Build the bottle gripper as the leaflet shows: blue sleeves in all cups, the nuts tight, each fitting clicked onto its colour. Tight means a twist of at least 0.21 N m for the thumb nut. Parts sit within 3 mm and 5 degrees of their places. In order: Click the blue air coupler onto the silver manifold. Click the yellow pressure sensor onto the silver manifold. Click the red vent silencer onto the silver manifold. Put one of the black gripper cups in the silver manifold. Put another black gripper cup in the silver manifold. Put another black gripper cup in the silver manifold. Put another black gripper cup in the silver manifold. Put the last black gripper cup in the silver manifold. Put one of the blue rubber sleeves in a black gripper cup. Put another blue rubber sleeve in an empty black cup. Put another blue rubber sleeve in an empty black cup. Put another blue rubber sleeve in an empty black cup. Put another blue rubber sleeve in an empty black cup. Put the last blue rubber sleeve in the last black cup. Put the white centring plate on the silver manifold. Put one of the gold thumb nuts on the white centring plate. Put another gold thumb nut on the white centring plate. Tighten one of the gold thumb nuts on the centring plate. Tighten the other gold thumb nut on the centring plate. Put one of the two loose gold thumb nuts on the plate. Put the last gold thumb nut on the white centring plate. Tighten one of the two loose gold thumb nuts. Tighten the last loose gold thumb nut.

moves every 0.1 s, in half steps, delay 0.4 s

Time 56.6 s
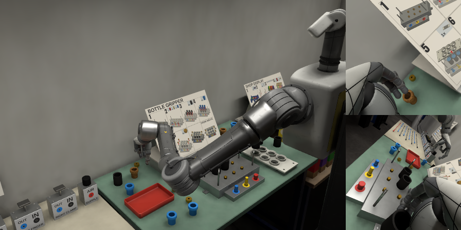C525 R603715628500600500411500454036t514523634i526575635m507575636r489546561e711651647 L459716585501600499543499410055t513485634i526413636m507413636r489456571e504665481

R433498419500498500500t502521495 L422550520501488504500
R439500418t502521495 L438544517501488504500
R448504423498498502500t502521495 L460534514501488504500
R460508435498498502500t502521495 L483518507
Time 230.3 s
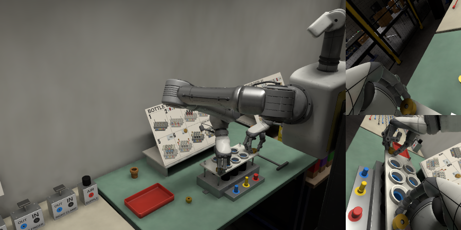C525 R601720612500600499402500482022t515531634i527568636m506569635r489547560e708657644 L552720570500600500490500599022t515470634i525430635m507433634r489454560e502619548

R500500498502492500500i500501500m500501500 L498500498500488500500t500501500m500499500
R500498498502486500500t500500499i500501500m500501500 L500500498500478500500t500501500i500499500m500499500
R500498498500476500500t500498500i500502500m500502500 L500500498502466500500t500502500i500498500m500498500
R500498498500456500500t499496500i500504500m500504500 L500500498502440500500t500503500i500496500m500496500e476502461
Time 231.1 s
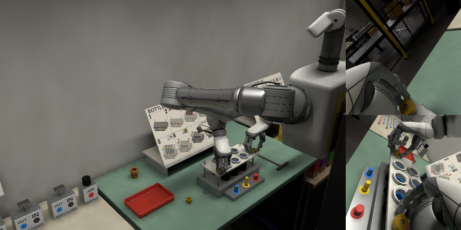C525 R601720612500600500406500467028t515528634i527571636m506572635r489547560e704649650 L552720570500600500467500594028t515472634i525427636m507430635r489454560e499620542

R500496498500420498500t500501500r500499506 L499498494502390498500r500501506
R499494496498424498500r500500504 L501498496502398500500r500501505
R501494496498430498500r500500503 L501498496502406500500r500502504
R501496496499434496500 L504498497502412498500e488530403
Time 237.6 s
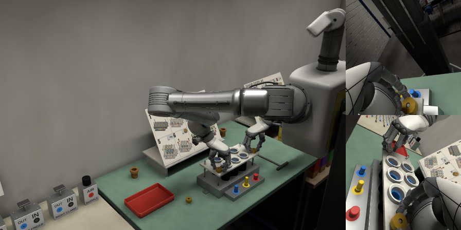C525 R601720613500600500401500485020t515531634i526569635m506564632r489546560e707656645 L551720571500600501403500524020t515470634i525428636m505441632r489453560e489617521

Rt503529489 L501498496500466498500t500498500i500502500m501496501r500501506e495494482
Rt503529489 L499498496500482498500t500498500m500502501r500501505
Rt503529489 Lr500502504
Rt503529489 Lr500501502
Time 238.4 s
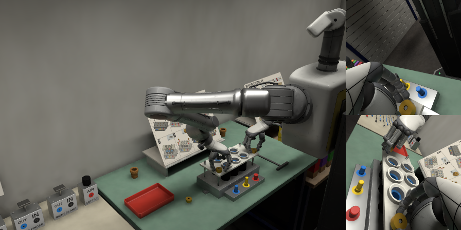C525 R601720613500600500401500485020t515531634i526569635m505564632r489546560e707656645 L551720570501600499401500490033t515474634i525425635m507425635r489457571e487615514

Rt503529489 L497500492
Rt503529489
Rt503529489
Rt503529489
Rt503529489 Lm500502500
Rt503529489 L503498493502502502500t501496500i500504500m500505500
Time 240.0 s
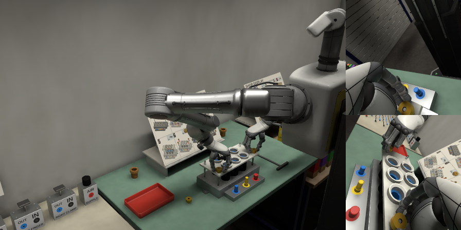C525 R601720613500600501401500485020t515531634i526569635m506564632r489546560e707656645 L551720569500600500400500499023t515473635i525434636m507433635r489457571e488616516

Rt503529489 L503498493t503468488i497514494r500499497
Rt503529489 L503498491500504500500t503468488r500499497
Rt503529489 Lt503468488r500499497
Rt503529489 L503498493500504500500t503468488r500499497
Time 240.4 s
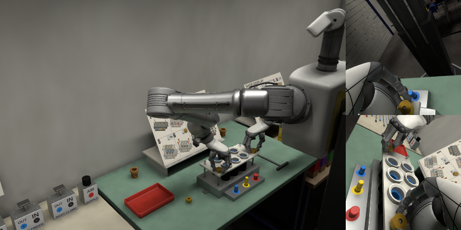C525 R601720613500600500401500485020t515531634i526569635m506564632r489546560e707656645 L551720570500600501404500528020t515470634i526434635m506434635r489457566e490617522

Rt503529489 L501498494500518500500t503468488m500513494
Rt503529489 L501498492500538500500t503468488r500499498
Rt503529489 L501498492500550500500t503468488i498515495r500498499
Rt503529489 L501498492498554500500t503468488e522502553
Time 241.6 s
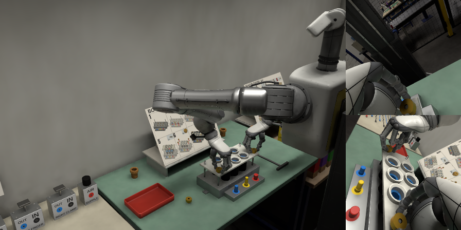C525 R601720613500600500401500485020t515531634i526569635m505564632r489546560e707656645 L552720570501600500423500564020t515470634i525432635m506436635r489453560e493618532

Ri500501500m500501500
R499498492500504500500t500501499i500502500m500501500 L497500492500504500500t500499500i500498500m500499500
R499496496t500500499i500503500m500502500 L499498496t500500499i500497500m500498499
R500480498t499496499i500506500m500508501r500499503 L499482496t500502499i501494500m500492500r500501503
R499460504500502500500t499494500i500508500m501513502r500499506 L495466495500494500500t499505499i501491500m501486500r500501505
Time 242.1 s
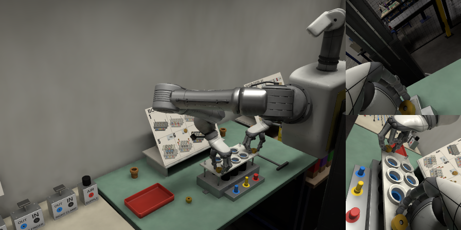C525 R600720612500600500401500487025t515527634i526570635m505566632r489546560e707657644 L551720569500600501425500566025t514474635i524431636m506434635r489453560e494618532

R501458532m501511502r500499506 L478464489500482500500t499505500i501493500m501489501r500501506
R502468566t500498501i499503500m501505502r500499506 L457474482500470500500t500502500m500495500r500501506
R497486591r500499505 L438494475500466500500r500502505e476486433
R493502602t500501500r500499504 L427512472500464500500r500502504e480494434
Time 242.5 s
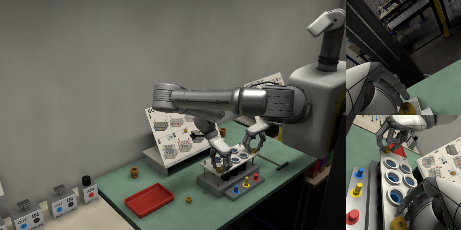C525 R600716612500600500401500489035t514524633i526576635m505574633r489545563e707655645 L551717569500600500424500565035t514476634i525425636m506426635r489454563e493616531

R487514605t500501500 L427526470500464500500t500499500e485506438
R483518604 L429536472500466500500e487512439
R478520600 L435544473500466500500r500500501
R474522599 L440550475500464500500
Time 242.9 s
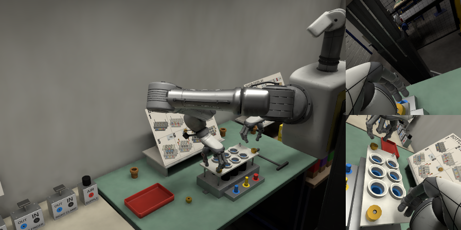C525 R600713630500600500401500489042t514521634i525579635m506579635r489544570e708642651 L539715564500600500411500545041t514479634i525421636m506421635r489456570e488612517

R468526596500502500500 L446552478500464502500
R464528596 L455550480500466502500
R461528593 L465544485500466500500
R459528591 L476538489502466500500e501520482
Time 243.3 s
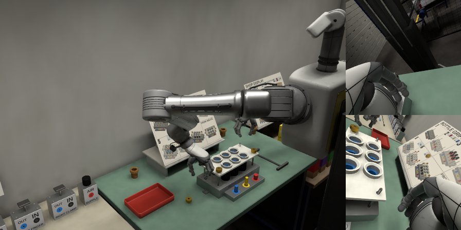C525 R595718653500600499401500489041t514522634i525579635m506579635r489544571e702636656 L524724559501600500402501520041t514478634i525421636m506421635r489456571e486616505

R454530588 L489522494502478502500e501510492
R448530587502502500500 L497506496
R446530583
R446530575
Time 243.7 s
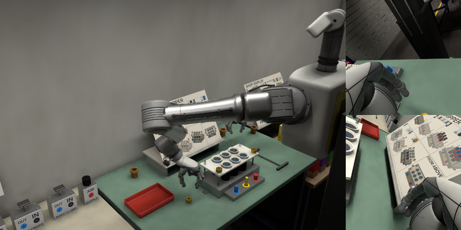C525 R586725673500600499401500490041t514522634i525579635m506579635r489544571e687634660 L516735556501600500400501494041t514478634i525421636m506421635r489456571e486622498

R452528558
R461526540
R479516519504502499500
hold
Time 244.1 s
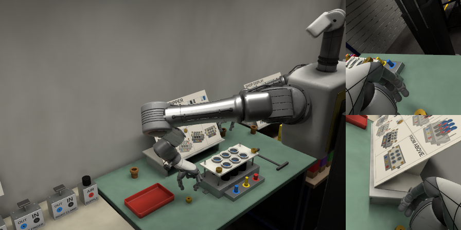C525 R575732692500600499400500491041t514522634i525579635m506579635r489544571e668640660 L516736556500600500400500491041t514478634i525421636m506421635r489456571e486622498

hold
hold
hold
hold
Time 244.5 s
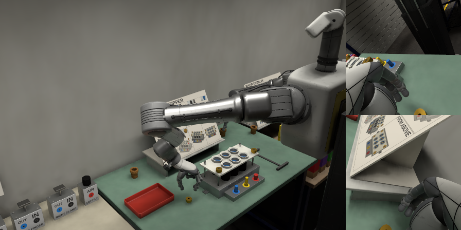C525 R569736698501600500400501491041t514522634i525579635m506579635r489544571e658645657 L515736556500600500400500491041t514478634i525421636m506421635r489456571e486622498

L502498500
R501496496 L504498501
L504498501
hold
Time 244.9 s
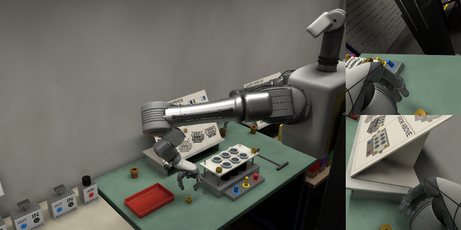C525 R569736698501600500400501491041t514522634i525579635m506579635r489544571e658645657 L516736556500600500400500491041t514478634i525421636m506421635r489456571e486622498

L502498500
hold
R501508496 L502508498
R503532495 L501532496
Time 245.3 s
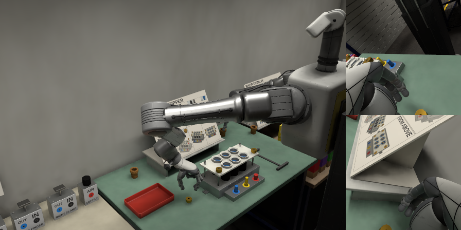C525 R569735698501600500400501491041t514522634i525579635m506579635r489544571e658645657 L516736556500600500400500491041t514478634i525421636m506421635r489456571e486622498

R503552495 L501552496
R503558495 L501560496
R503554495 L501554496e511544521
R503538495 L501538496
R503522495 L504522497
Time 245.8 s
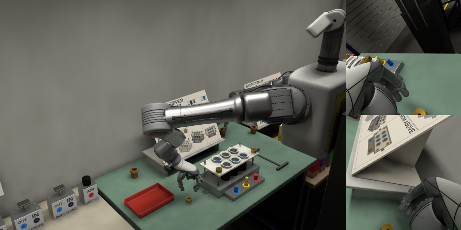C525 R569740697501600500400501491041t514522634i525579635m506579635r489544571e655650655 L516740556500600500400500491041t514478634i525421636m506421635r489456571e487627499

R504508497 L504508499
hold
hold
hold
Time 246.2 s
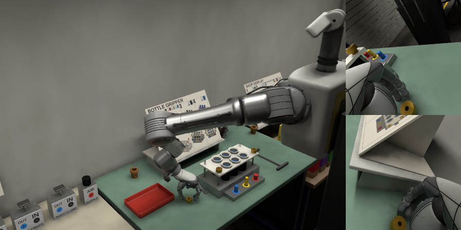C525 R569751697501600500400501491041t514522634i525579635m506579635r489544571e649656650 L516751555500600500400500491041t514478634i525421636m506421635r489456571e488634501

hold
hold
R503492495 L502498498
hold
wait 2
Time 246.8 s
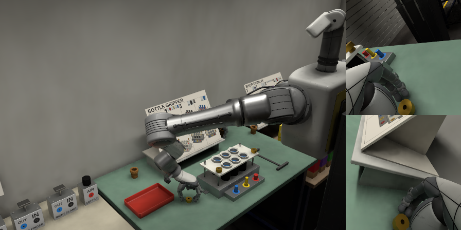C525 R569752697501600500400501491041t514522634i525579635m506579635r489544571e648656650 L516752555500600500400500491041t514478634i525421636m506421635r489456571e488634502

hold
Le506526483
L502498500e511544462
Le513546462
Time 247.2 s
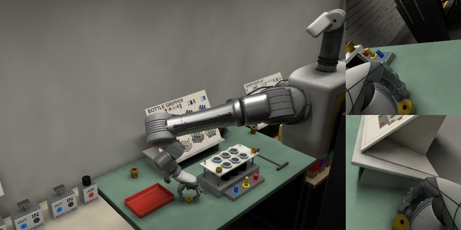C525 R569751697501600500400501491041t514522634i525579635m506579635r489544571e649656650 L516751555500600500400500491041t514478634i525421636m506421635r489456571e488634501

Le515546465
Le517546467
hold
hold
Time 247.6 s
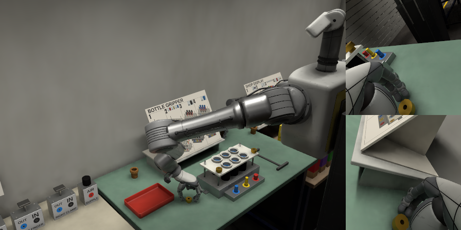C525 R569751697501600500400501491041t514522634i525579635m506579635r489544571e649656650 L516751555500600500400500491041t514478634i525421636m506421635r489456571e490640495

hold
Rt501503500i500497500m500496500 Lt500497500i500504500m501503500
Rt501505500i500495500m500495500 Lt501496500i500505500m501504500
Rm500495500 Li500505500
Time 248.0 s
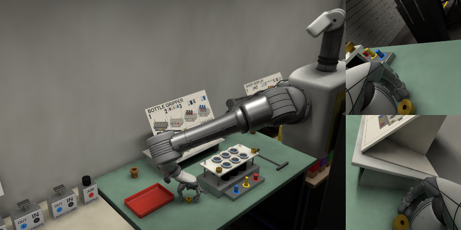C525 R569751697501600500400501491041t514522634i525579635m506579635r489544571e648656650 L516752555500600500400500491041t514478634i525421636m506421635r489456571e492645490

Rt501504500i500495500m500495500 Lt501496501i500506500m500504501
Rt501504500i500495500m500495500 Li500505500m500504501
Ri500495500m500495500 Lt501496500i500506500m500505500
Rt501504500i500495500m500495500 Lt501494500i500506500m500506500
Rt500499500i501500500m500494500 Lt500498500i500501500m500506500
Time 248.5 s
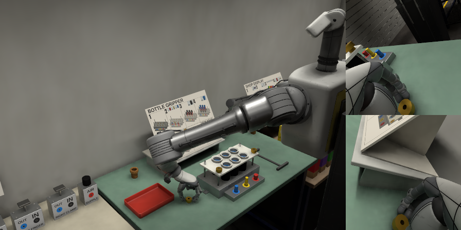C525 R569751697501600500400501491031t515527634i525574635m506573635r489544571e649656650 L516752555500600500400500491032t515474634i525427636m507425635r489456571e492645490

Rt500506499i500498499m500497499 Lm500505500
Rt501513497i499495498m500496497r500500497 Lt501494499i500505499m499502499
Rt501514496 Lt501487497i499508498m499504498r500500498
Rt501510497i499496499r500500497 Lt502484496i499509498m499505497r500500497
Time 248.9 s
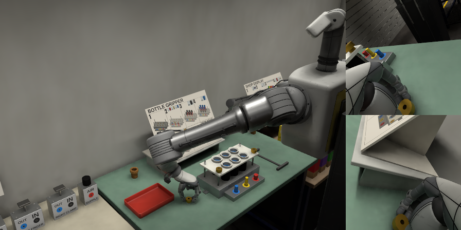C525 R569751697501600500400501491025t515528634i526570636m506569636r489544571e649656650 L516751555500600500400500491024t515471635i526431636m507431636r489456571e492645490

R503488495500498502500t501510497i499495499m500495498r500500497 L502492498500498500500t501485496r500500497
R503474495500496502500t500510498m500494498r500500497 L502478498t501485496i499509498m500506498r500500497
R509460493500488500500t500511498r500501497 L502462502500490500500t501486496r500500497
R518448483500476500500t500511497i499494498r500501497e521470521 L507448507500480500500t501486496i498510497r500500497
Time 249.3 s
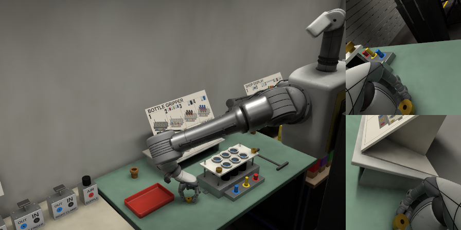C525 R569751697501600500400501491023t515531634i526570635m506569635r489544568e649656650 L516751555500600500400500491022t515470635i526432636m506432635r489456570e492645490

R529440465500468500500t501512497m500494498r500501497 L512434514500472500500t501485496m500507497r500499497
R544436445498466500500t501514496i499493498m500493497r500501497 L520420525500470500500t501483496i498511497r500499497
R554438427498466500500t501515496i499492498m500492497 L530412538500470500500t502481495m500508497r500499497
R555442419498466500500t501515496r500501498e572460520 L535414547500470500500t502480494i498511496r500499497
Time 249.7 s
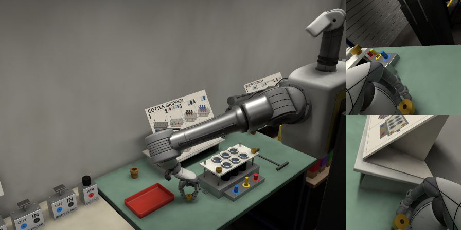C525 R571744695500600500402500482023t515530634i526569635m507569635r489545564e654651654 L516745556500600500401500483021t515470634i527432636m507432636r489456566e490641486

R548446412498464498500t501515496r500501499 L538418555502470498500t502480494
R539450407498464498500t501515496 L543426560502470498500t502480494r500499498
R532454404498466498500t501515496 L546438566500470500500t502481495r500499499
R528456401496466499500t500515496 L549448572500470500500t502481495
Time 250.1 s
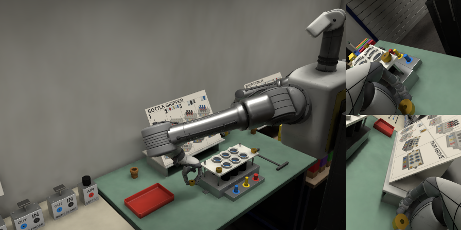C525 R580732682500600501409500458022t515531634i526569635m507569635r489546561e672642659 L521727564499600500408499461021t515470635i527433636m507432635r489455562e488631483

R521458398496466501500t500515496e513474506 L546466568502470500500t502481495
R513460395498464500500t500515496e501478506 L540488555502470500500t502480495
R504462394498464498500t500515496 L529502534502454500500t502480495e516560498
R495464398498466498500t500515496 L514504512502428500500t502480495e531596453
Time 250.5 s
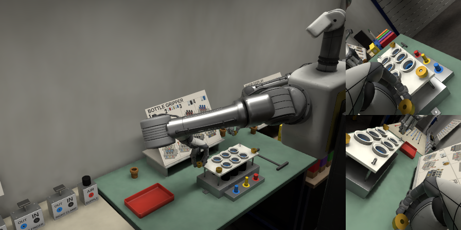C525 R587722661500600501423501436022t515531634i526569635m507568635r489546560e683635661 L531713579500600499419499442021t515470635i526432636m507432635r489454560e487629489

R490470406498468498500t500515496 L504502499502406500500t502480494e553630432
R488480421500466498500t500515496 L499500494502398500500t502480494
R488490445500454500500t500515496 L497502496502396502500t502480494
R494498477498430500500t500515496 L500502500501394504500t502480494
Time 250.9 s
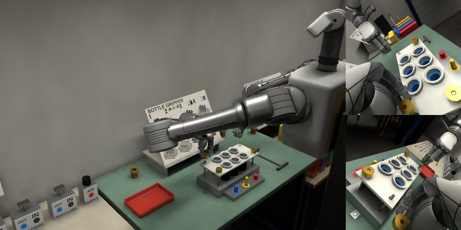C525 R589714640500600501442500419022t515531634i526569635m507568635r489546560e682631662 L537712587500600499445499417021t515470635i526432636m507432635r489454560e490641488

R499500496498412498500t500515496 L502502500501394504500t502481494
R500500500498406498500t500515496 L500502500500394502500t502481494
R500498498500404498500t500515496e402498490 L501502496498414502500t501481494
R499496496502404498500t500515496 L503502493497456505500t501481494
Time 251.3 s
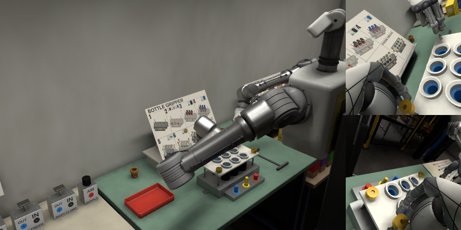C525 R587712628500600501475501403022t515531634i526569635m507568635r489546560e671633662 L537712587501600500517500402021t515470635i526432636m507432636r489454560e505668481

R499496496502404498500t500515496 Lt501481494
R499498496502404498500t500515496m499493498 L501502494498498502500t501481494
R500498498502422498500t500515496e437492485 Lt501481495
R500498498502460498500t500515496 Lt501481495
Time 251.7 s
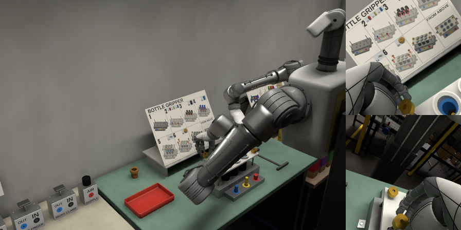C525 R587712629499600500544500410022t515531634i526569635m507568635r489546560e653633661 L537712588501600501569500427021t515470634i526432636m507432636r489454560e520684489

Rt500515496m500493497 Lt501481495
Rt500515496 Lt501480495
R504498499t500515496 Lt501480495
R502502500t500515496 L502502500t501480494
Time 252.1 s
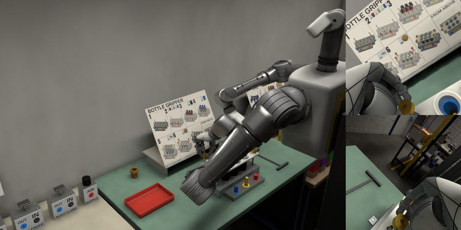C525 R586712628500600500583500444022t515531634i526569635m506568635r489546560e641632658 L537712587500600500569500428021t515470634i526432636m507432636r489454560e521685490

R500508498501500496500t500515496 L502510498t501480494
R500514498503500495500t500515496 L502512498t501480494
R500512498t500515496 L502510498t501481494
R502510500t500515496 L502510498t501481494
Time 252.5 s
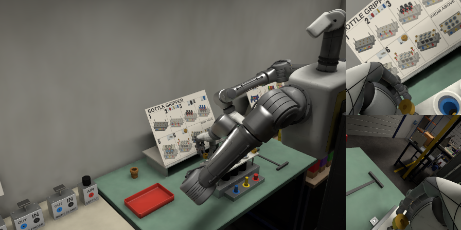C525 R586712629500600500583500444022t515531634i526569635m506568635r489546560e641632658 L537712587500600500569500428021t515470635i526432636m507432636r489454560e521685490

R504512499500500500500t500515496 L502514500t501481494
R504514499t500515496 L502514500t501481494
R502514498t499515496 L502514500t501481494
R502512498t499515496 L502512498t501481495
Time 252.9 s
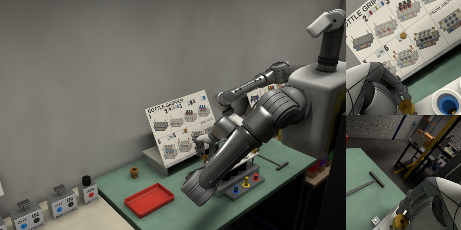C525 R586715629503600502583499444022t515531634i526569635m506568635r489546560e639634657 L537715587500600500569500428021t515470635i526432636m507432636r489454560e522686489

R502510498t499515496 L504510499t501481495
R502508498t499515496 L504506499t501481495
Rt499515496 Lt501481494m500508496
Rt499515496 Lt501480495
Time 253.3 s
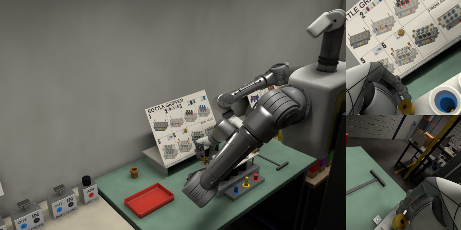C525 R586718629503600501583498444022t515531634i526569635m506568635r489546560e639636656 L537719587500600500569500428021t515470634i526432636m507432636r489454560e523686488

Rt499515496 Lt501480495
Rt499515496 Lt501481495
R500500498498504502500t499515496 L504500499500508500500t501481494
R502496498499516504500t499515496 L504498499500522500500t501481494e474478490
R501494496499538506500t499515496 L504496499500546498500t501481494
R501496496499564504500t499515496 L504498499500578498500t501481495
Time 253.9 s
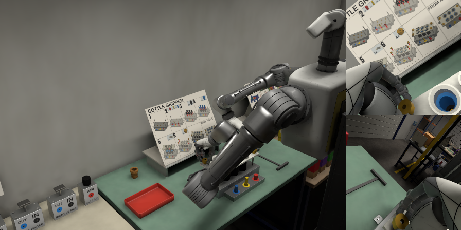C525 R586719629503600502583498444022t515531634i526569635m506568635r489546560e639636656 L536719587500600500569501428021t515470635i526433636m507432635r489454560e523686487

R502496498498580502500t499515496e559504514 L504498499500598500500t501480494e410400469
R502496498498586502500t499515496 L504496499502604500500t501480494
R502496498498586502500t499515496 L506498497502606498500t501480494
R502496498498586502500t499515496m500494498 L506498497499606496500t501480494
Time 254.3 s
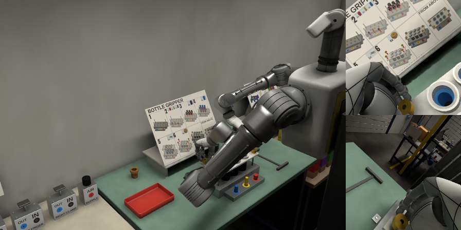C525 R586719629500600501570500429022t515531634i526569635m506568635r489546560e646637658 L536719587500600499549500413021t515470634i526433636m507432635r489454560e513677482

R502496498500582502500t499516495e572498508 L504498497499602496500t501480494
R502496498500576502500t499516495 L504496497499594496500t501480494i498510497
R502496498498572502500t499516495 L502498498500588498500t501480494e471392603
R504496497498574502500t499516495 L500498498500588498500t501480494
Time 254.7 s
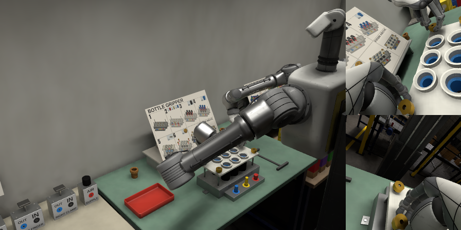C525 R586719629501600501514500401022t515530634i526569635m506568635r489546560e662638660 L537719587498600500473499404021t515470634i526433635m507432635r489454560e495651485

R504496497500574502500t499516496 L502496498498592498500t501480495m499507498
R502498498500578502500t499516496 L504496497498598498500t501481495i498512497
R501498496500582502500t499516496 L504496497498602498500t501481495
R501496496500584502500t499516496 L504498499498606500500t501481495m500508497
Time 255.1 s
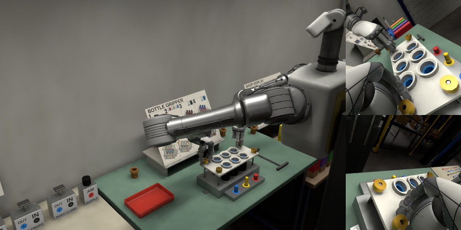C525 R586719629501600500458500409022t515530634i526568635m507568635r489546560e676637661 L536719587499600501418500443021t515470634i526433636m507432635r489454560e487628504

R503496495500586502500t499517495i499494498 L504498499498608502500t501481494e538508604
R501496496502586502500t499517495 L504498499498608502500t501480494
R501498496502586502500t499516495 L502498500498606502500t501480494
R501498496502586502500t499516495 L502498498500606502500t501481495i497512496e541498583
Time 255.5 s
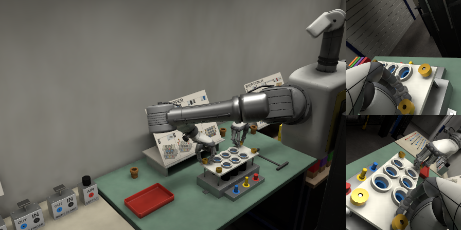C525 R586719629501600500415501448022t515530634i526568635m506568635r489546560e691644656 L536719587501600501401501512021t515470634i526433636m506432635r489454560e491631521

R501496496504588499500t499516495 L502498500500608502500t501481495
R499496496504588497500t498515496 L502498500501608504500t501481495
R499496496502586498500t498515496i499493498m500493497 L504498499501606504500t501481495e535492556
R499496496502582500500t498515496 L504498499500600502500t501481495
